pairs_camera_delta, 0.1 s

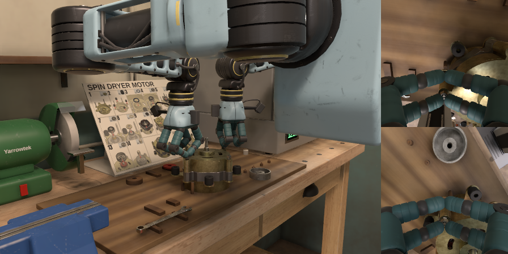R 107 61 919, 0 98 19, 15 19 -97, 0, tips 19 -6 109, 19 7 109, -19 8 109, -19 -8 109. L -22 78 824, 0 98 18, 59 -14 80, 0, tips 18 7 108, 19 -7 108, -19 -9 109, -19 8 109. Base. Camera 318, 0 -98 -18

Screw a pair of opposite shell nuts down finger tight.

R: position x=+0 y=+3 z=-10 rotation rx=+0.1 ry=+28.6 rz=+4.7 thumb thumb_x=+0 thumb_y=+1 thumb_z=-1 index index_x=+0 index_y=-2 index_z=-1 middle middle_x=+0 middle_y=-4 middle_z=-2 ring ring_x=+0 ring_y=+4 ring_z=-2 | L: position x=+7 y=+0 z=+7 rotation rx=+0.6 ry=+28.5 rz=+5.2 thumb thumb_x=+0 thumb_y=-1 thumb_z=-1 index index_x=+0 index_y=+1 index_z=-1 middle middle_x=+0 middle_y=+3 middle_z=-2 ring ring_x=+0 ring_y=-2 ring_z=-1 | base forward=+0 left=+0 turn_left=+0.0
